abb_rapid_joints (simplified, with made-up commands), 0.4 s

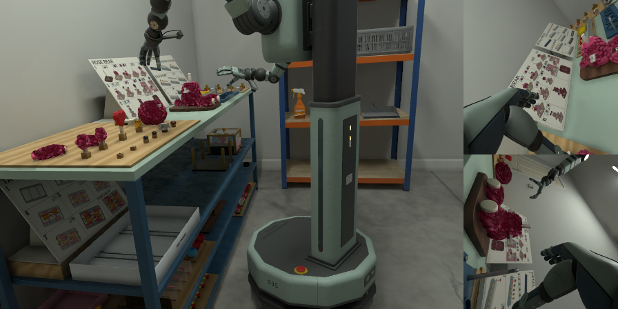R joints 76 39 40 55 -71 -19 -108, 631 -194 899, 81 46 -38, -10 73 67, 81, tips 13 -11 103, 18 89 104, 3 89 105, -11 90 102. L joints 166 33 -19 124 -9 5 -46, 488 329 1002, 19 -5 -98, -96 18 -20, 81, tips 13 16 101, 18 -94 102, 3 -95 103, -10 -95 99. Torso joints 708. Base. Camera -676 1108 1026, 67 -68 -28, -72 -69 -7
T_ROB_R: MoveAbsJ [76.1,38.9,40.5,55.5,-70.6,-18.9,-108.0], v10, fine, tool0;
T_ROB_R: g_MoveTo 80.6;
T_ROB_R: Set_thumb [12.6,-10.7,103.2];
T_ROB_R: Set_index [17.7,89.3,104.2];
T_ROB_R: Set_middle [3.0,89.5,105.4];
T_ROB_R: Set_ring [-10.5,89.9,102.2];
T_ROB_L: MoveAbsJ [165.7,33.0,-18.9,123.6,-9.4,5.2,-45.7], v10, fine, tool0;
T_ROB_L: g_MoveTo 80.6;
T_ROB_L: Set_thumb [12.6,16.0,100.6];
T_ROB_L: Set_index [17.6,-94.4,101.6];
T_ROB_L: Set_middle [2.9,-94.9,103.1];
T_ROB_L: Set_ring [-10.4,-95.3,99.5];
Set_torso [708.3];
Set_base [0.0,0.0,0.0];

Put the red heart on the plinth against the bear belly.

T_ROB_R: MoveAbsJ [76.1,38.9,40.5,55.5,-70.5,-18.8,-108.0], v10, fine, tool0;
T_ROB_R: Set_thumb [12.5,-10.2,103.3];
T_ROB_R: Set_index [17.8,89.0,104.3];
T_ROB_R: Set_middle [2.9,89.7,105.4];
T_ROB_R: Set_ring [-10.6,89.9,102.2];
T_ROB_L: MoveAbsJ [165.7,29.7,-44.0,121.4,-34.4,-4.8,-70.0], v300, fine, tool0;
T_ROB_L: Set_thumb [12.7,16.2,99.9];
T_ROB_L: Set_index [17.6,-94.4,100.9];
T_ROB_L: Set_middle [2.9,-94.9,103.0];
T_ROB_L: Set_ring [-10.3,-94.9,99.0];
Set_base [0.1,-0.1,0.0];
